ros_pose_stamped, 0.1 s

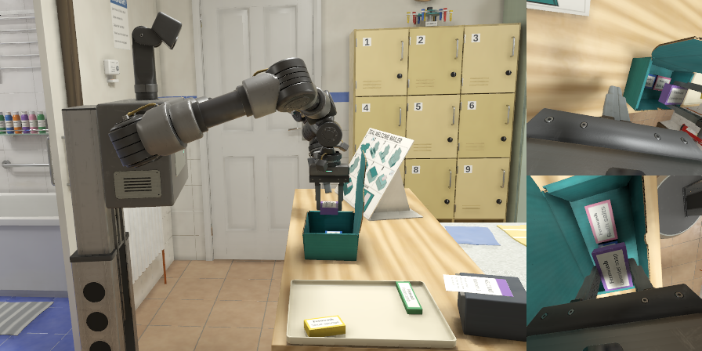R 558 -70 112, 0 0 -100, -98 20 0, 49. L 587 109 117, 13 -40 -91, -19 -91 38, 0. Base. Camera 318 -1365 472, 4 98 -20, 100 -5 -3
right_pose: {position: {x: 0.5580, y: -0.0697, z: 0.1120}, orientation: {x: 0.633, y: -0.774, z: 0.001, w: 0.003}}
right_gripper: {position: 0.0490}
left_pose: {position: {x: 0.5873, y: 0.1093, z: 0.1173}, orientation: {x: 0.973, y: -0.078, z: 0.085, w: 0.200}}
left_gripper: {position: 0.0000}
base: {forward: 0.0000, left: 0.0000, turn_left: 0.000}

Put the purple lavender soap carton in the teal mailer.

right_pose: {position: {x: 0.5634, y: -0.0530, z: 0.1102}, orientation: {x: 0.634, y: -0.773, z: 0.001, w: -0.001}}
right_gripper: {position: 0.0390}
left_pose: {position: {x: 0.5871, y: 0.1087, z: 0.1176}, orientation: {x: 0.973, y: -0.078, z: 0.085, w: 0.200}}
